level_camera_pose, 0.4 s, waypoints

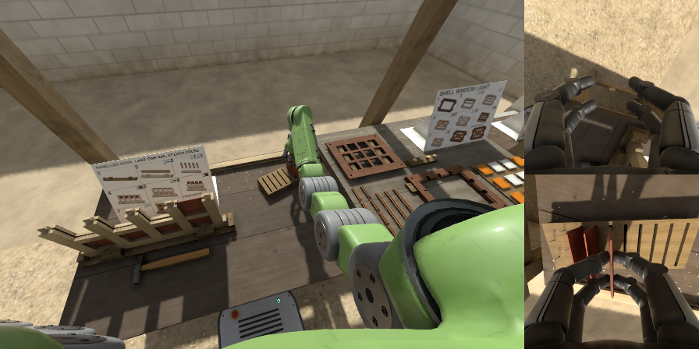R 150 669 592, 4 100 2, -87 4 -49, 0, tips 18 -7 145, 18 7 146, -18 7 146, -18 -7 146. L -821 636 -29, -15 99 1, -56 -9 82, 42, tips 18 29 146, 18 -30 147, -18 -29 147, -18 29 147. Base. Head -14 53. Camera 1540, 0 80 61, 100 0 0
R538667398504600502413504451000t500500500i500500500m500500500r500500500 L295659243485599501444491582042t500500500i500500500m500500500r500500500 B500500500 E500500

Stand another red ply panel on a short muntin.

R511644397504600502427504432000t500529480i500459468m500459469r500540469 L295659243485599501444491582043m500499500
